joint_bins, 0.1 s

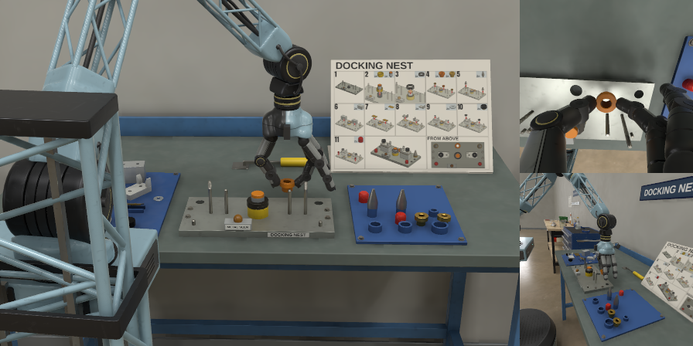R joints 2 35 -35 108 28 45 32, 608 -304 69, 0 0 -100, 10 -100 0, 30, tips 0 -28 175, 30 95 177, 0 25 178, -30 99 175. Torso joints 478. Base. Camera -911 -462 750, 91 13 -40, 14 -99 -1

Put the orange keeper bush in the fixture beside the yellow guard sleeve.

123 127 128 133 129 124 131 26 128 128 128 128 128 128 128 128 128 128 128 128 128 128 128 128
